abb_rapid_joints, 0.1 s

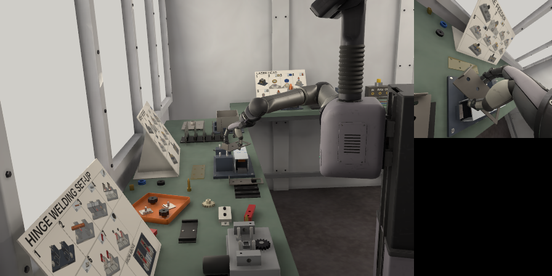R joints 142 82 38 130 -130 -75 81, 458 -294 990, 11 -6 -99, 87 -47 13, 50, tips 12 9 105, 19 71 105, 5 71 105, -9 36 47. Torso joints 772. Base. Camera 131 1129 1403, 28 -93 -25, -96 -28 -5
MoveAbsJ [141.8,82.2,37.7,130.4,-129.7,-75.3,81.4], vmax, fine, tool0;
g_MoveTo 49.8;
Set_thumb [12.3,9.0,104.6];
Set_index [19.4,71.4,105.5];
Set_middle [5.3,71.5,105.1];
Set_ring [-8.6,36.2,46.9];
Set_torso [771.9];
Set_base [0.0,0.0,0.0];

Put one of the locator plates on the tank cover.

MoveAbsJ [140.0,76.2,38.3,126.2,-126.6,-79.3,92.5], vmax, fine, tool0;
g_MoveTo 34.8;
Set_thumb [14.4,42.9,95.6];
Set_index [18.3,53.5,103.5];
Set_middle [4.6,54.4,101.1];
Set_ring [-8.6,35.5,47.1];
Set_base [-0.1,-0.2,0.0];
